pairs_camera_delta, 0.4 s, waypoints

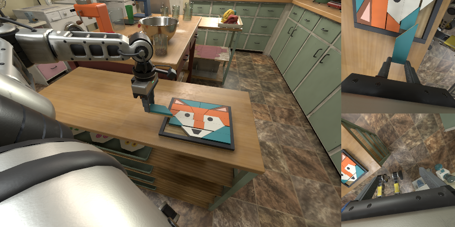R 460 4 166, 0 70 72, 78 45 -44, 110. L -80 -32 513, 0 70 72, -25 69 -68, 36. Base. Head 39 46. Camera 436, 0 -70 -72

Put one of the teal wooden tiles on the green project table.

R: position x=+0 y=+0 z=+0 | L: position x=-49 y=-11 z=+54 rotation rx=+0.2 ry=-0.1 rz=+0.1 grip=-9 | base forward=+0 left=+0 turn_left=+0.0 | head pan=-0.2 tilt=+0.0
